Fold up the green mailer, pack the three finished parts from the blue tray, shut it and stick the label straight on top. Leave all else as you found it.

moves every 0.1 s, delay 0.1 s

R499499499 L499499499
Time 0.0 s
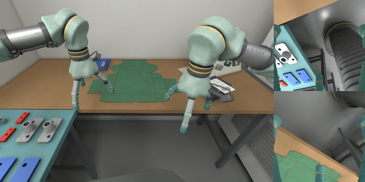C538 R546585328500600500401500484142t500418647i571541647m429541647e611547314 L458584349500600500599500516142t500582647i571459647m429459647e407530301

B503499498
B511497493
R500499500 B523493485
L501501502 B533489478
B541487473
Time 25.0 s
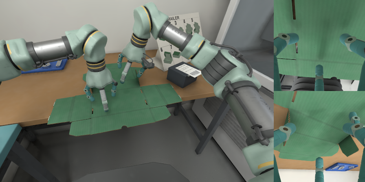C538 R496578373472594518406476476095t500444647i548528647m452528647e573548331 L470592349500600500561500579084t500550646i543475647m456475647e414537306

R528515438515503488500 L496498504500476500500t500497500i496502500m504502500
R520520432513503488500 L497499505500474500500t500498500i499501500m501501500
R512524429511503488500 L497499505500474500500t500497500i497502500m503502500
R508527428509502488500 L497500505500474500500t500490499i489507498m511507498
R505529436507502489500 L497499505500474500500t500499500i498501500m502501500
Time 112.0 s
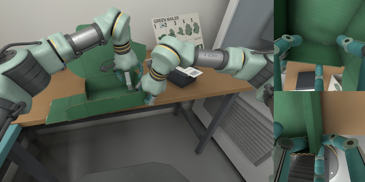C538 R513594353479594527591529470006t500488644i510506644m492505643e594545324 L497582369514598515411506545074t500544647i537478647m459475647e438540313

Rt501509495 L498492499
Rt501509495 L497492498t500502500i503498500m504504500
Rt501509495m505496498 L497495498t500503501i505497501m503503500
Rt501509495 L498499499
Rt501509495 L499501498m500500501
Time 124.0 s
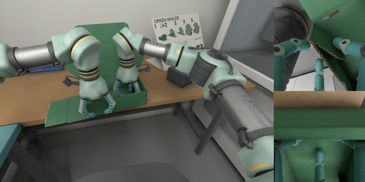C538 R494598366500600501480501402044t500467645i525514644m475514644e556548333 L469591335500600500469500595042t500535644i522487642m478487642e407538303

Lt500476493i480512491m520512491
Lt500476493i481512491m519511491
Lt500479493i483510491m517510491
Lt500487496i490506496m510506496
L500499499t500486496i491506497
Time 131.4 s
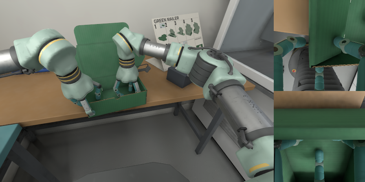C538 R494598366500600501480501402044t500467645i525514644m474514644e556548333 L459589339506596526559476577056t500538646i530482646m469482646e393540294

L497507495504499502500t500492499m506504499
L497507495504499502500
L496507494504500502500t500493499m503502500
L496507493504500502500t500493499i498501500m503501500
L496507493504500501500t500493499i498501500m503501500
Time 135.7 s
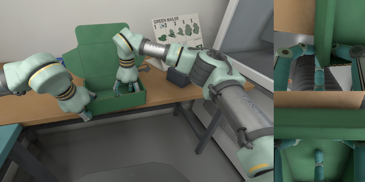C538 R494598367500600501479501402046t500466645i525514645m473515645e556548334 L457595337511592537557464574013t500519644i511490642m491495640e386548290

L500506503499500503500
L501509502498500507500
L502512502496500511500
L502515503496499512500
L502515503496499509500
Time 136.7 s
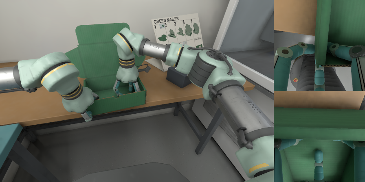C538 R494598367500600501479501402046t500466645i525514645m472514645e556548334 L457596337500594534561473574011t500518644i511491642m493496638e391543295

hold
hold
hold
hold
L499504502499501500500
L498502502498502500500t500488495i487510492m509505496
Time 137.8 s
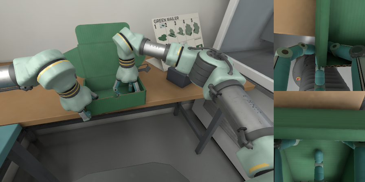C538 R494598366500600501479501402046t500466645i525515645m472515645e556548333 L456595337503595531567475570014t500520645i512490643m491496639e390542292

L489495509497528514500t500502499i503498500m498498500
L489496518496531515500t500514500i515493502m484489504
L490497526496530514500t500508501i509497503m487491506
L493500533496524511500t500510502i511496503m484487506
L495502534497517509500i503500502m492494504
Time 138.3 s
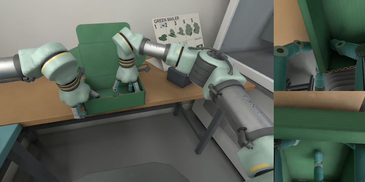C538 R494598366500600501479501402047t500466645i524515645m471514645e556548333 L452594343496596527591493540040t500532645i522486645m477487644e394536294

L497503529498510506500t500496499i496504499m503502500
L497502522t500488497i488508495m514509495
L498501513t500481494i480512490m523514490
L499500507t500483494i482510490m520512490
L501499503t500484493i483511489m517511490
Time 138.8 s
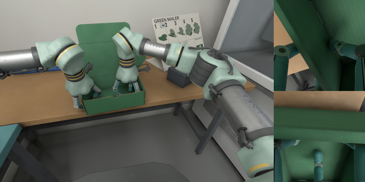C538 R494598366500600501479501402047t500466645i524515645m471514645e556548333 L450596353493597524596500529020t500524644i512492641m486491641e398536297

L502498501i489510493m510509494
Lt500483493i489512493m510511494
L503497501i490513494m509511495
Lt500487495i489513493m510511495
Lt500489495i488513491m512512492
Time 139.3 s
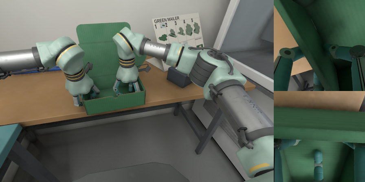C538 R494598366500600501479501402047t500466645i525515645m471514645e557548333 L450596353493597525596500529005t500514641i505494640m493493640e398535297

L504498500501501497500t500487495i487514490m513512491
L503498500503501493500i486515489m514513490
L503498500503501490500t500486494
L502499500504500489500t500485492i485516487m515514489
L502499501503500489500t500484492i483513487m518513487
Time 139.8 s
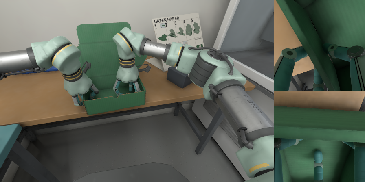C538 R494598366500600501479501402047t500466645i525515645m471514645e557548333 L450595353498596526596494529004t500514643i505494642m493494642e395537295

L502499501504500490500t500483491i482513486
L503499501503500492500
L503500501502500496500m518514486
L503504501500500501500t500482490
L504509502498500507500
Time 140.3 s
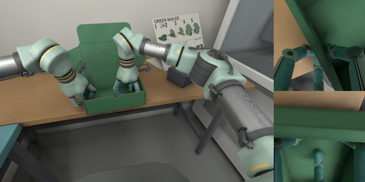C538 R495598366500600501479501402047t500466646i525515645m471514645e557548333 L450595353509595530594482529005t500514644i505494642m494493642e390542292

L505510502496500512500
L505510502495500515500
L505510502494500517500t500483491
L505510502494500518500
L504509501495500513500
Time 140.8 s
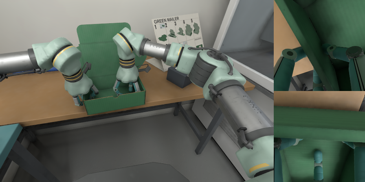C538 R494598367500600501479501402047t500466646i525515645m471513645e556548334 L450596354494596526596498529004t500513643i505493642m494493642e397537297

Lt500485492
L501505500499501500500
L500502500500500496500
L500501500501500496500
hold
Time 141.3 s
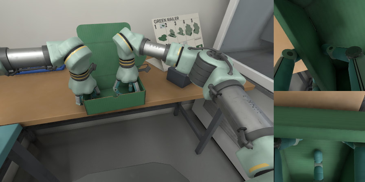C538 R494598367500600501479501402047t500466646i525515645m471513645e556548333 L450596354486596523596507529004t500512643i505493642m494492642e401534299

Li482515485
Lm518515485
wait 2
L501505504499502503500
L500507507498504505500t500489494i486512489m514511490
L499504507499504502500t500496498i495504497m505504497
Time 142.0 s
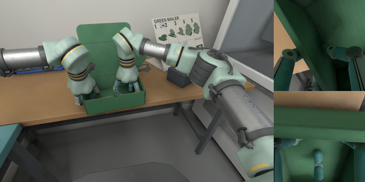C538 R494598366500600501479501402047t500466646i525515645m471513645e556548333 L450596354487596524596507528004t500512643i504493642m494492642e402533299

L499501506500502498500t500501500i501500500m499500500
L498497502501501493500t500503500i502500500m499499500
L498492498500500492500t500503500i503499500m498499499
L500484495499500493500t500504500i504499500m498499499
L500477494498500496500t500510502i513496502m491497502
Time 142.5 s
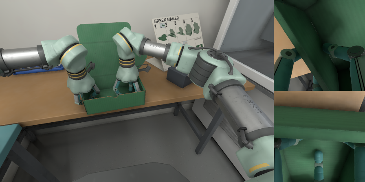C538 R494598366500600501479501402048t500466646i525515645m471515645e556548333 L450595355491597524597503525010t500516643i506491643m491490643e400534298

L501465494497501498500t500512503i513496503m489497503
L498456493495501499500t500508502i512497503m489497503
L492455490493502499500t500510501i512495502m487495502
L485461487491503498500t500506500i510496501
L484477489t500505501
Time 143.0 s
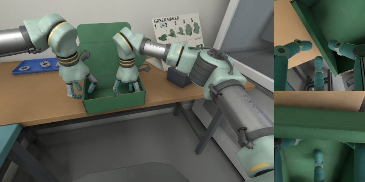C538 R494598366500600501479501402048t500466646i525515645m471515645e556548333 L449582352495598519597500524036t500528646i521487646m479487646e399527294

L488492493495502499500m496498500
L494501497
L498502499499500500500m499500500
hold
hold
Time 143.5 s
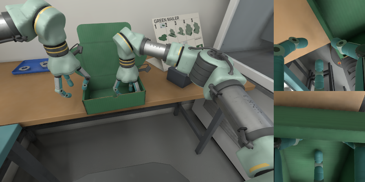C538 R494598366500600501479501402048t500466646i525515645m471514645e556548333 L444577349497599512598500522050t500533647i528483646m471483646e397524292

hold
L500502501
L499505503500501500500
L499508503
L499508502
L499510500
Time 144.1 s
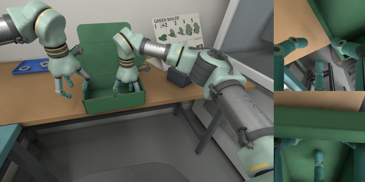C538 R494598366500600501479501402048t500466646i525515645m471514645e556548333 L444578349497599512598500521050t500533647i529483646m471483646e397525292

L499512499
L498514499
L498515499
hold
hold
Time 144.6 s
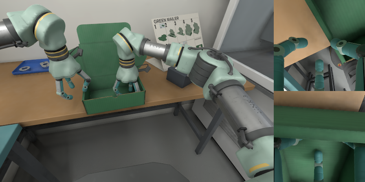C538 R494598367500600501479501402048t500465646i525515645m471514645e556548333 L444580350499599514598498521049t500532645i529483646m471484646e396527292

Lt500502502
L497512499t500503502
L498505499
L499498499t500503503
L500490500t500503503
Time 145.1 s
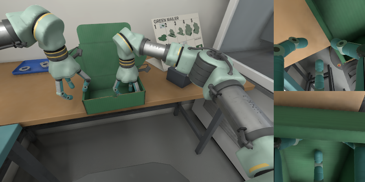C538 R494598367500600501479501402048t500465646i525515645m471514645e556548333 L444580350500599514598498521049t500533646i529483646m471484646e395527292

L501485500
L501485500
Lt500499499
hold
Lt500498498
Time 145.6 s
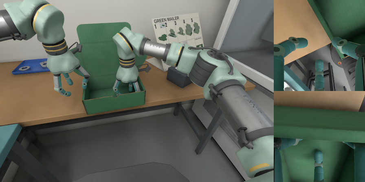C538 R494598366500600501479501402048t500466646i525515645m471514645e556548333 L444576350497599512598500521050t500534647i529483646m471484646e398523292

Lt500499499
hold
R500505498499501500500 L498496499
R500498500499504500500 L492491497
R493493501502512502500 L480486493500498500500
R479490502507524505500 L466485486499494500500
R466490501513534508500t500499501i504503501m498501501 L455487478499490499500t500502500i502499500m498499500
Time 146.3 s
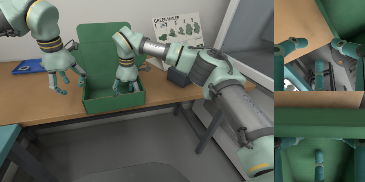C538 R493597366499600502471502404052t500465646i529516646m471517646e556547332 L440573348497599512598500522050t500533646i529483646m471484646e396522289

R457493501517540510500i502501500 L449492473499488499500
R458496505516536509500t500499500i501501500 L447495471499486499500
R466498515512526507500 L447497471498485499500t500501500
R477498523507515504500 L448498471498485499500t500503500i503498500m497498500
R486499527 L449498471498485499500
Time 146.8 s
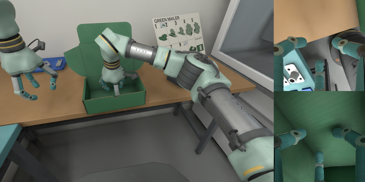C538 R477595372494597524429513430055t500464646i531518647m469518647e545551332 L417570337497600509591499542055t500536646i531482647m469482646e381522273

R491499528 L449498471498485499500i502499500
R493499528501501501500 L449499471498485499500
R494499526 L449500471498485499500t500503500i503499500m497499500
R495498522 L449500471499485499500
R499495509 L448499471499484499500m498499500
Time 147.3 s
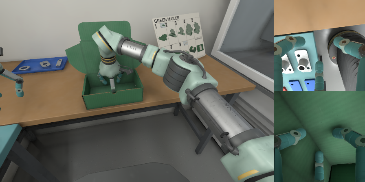C538 R473595383494597525427513432055t500464646i531518647m469518647e535550330 L395571325497600506580498560063t500540646i534481647m466480646e371526257

R504490493 L448498469499484499500i501499500
R509479476500499499500 L448498469498485499500t500503500i503498500m497498500
R514463463498497499500e522480503 L448497470498485500500
R518450458495494498500e522470500 L448496471498485499500
R523444457493492497500e523463497 L449496471498485499500
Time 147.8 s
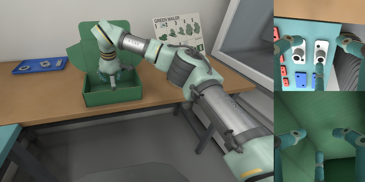C538 R475588377494597524429513431055t500464646i531518647m469518647e540546331 L375570314498600504566498575069t500543646i537479646m463479646e366529245

R532449459494489496500e530465497 L449496472498485499500t500505500i504497500m496497500
R545460459496485496500 L449498472498485500500
R557472460498482497500 L449499472498485500500
R565481460499480497500 L450500471498485500500
R568486459499480497500t500501500i498499500m502499500 L455499474499486500500
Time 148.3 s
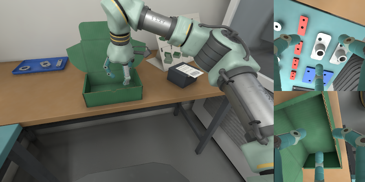C538 R492571360495598518444512418055t500464646i531518647m469517647e557534330 L353570303499600502548499588078t500547646i541476646m459476646e363532236

R568489458499479497500t500506499i492495498m508495498 L463498478499489500500
R568489457500479497500t500502500i497498500m503499500 L475498485499493500500
R567488458500479497500t500507498i491495497m509495497 L487498491499496500500
R567488459500479497500t500499501i500500501m500501501
R567488459500479497500t500505499i494497498m506496498
